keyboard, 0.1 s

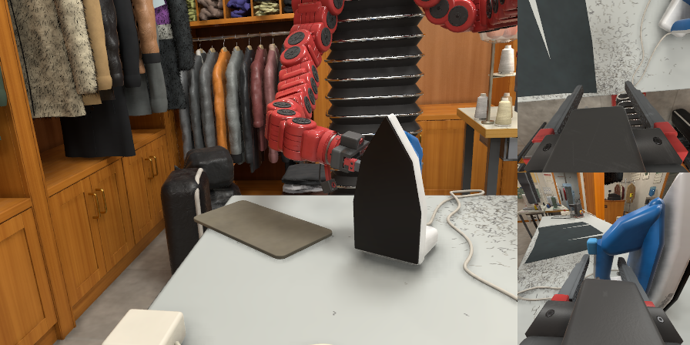R 252 247 778, 78 19 -60, -62 10 -78, 54. L 516 151 828, 0 100 0, -98 0 20, 80. Camera 1179, -2 28 96, 100 7 0

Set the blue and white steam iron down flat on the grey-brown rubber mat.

R> d3 f1 s2
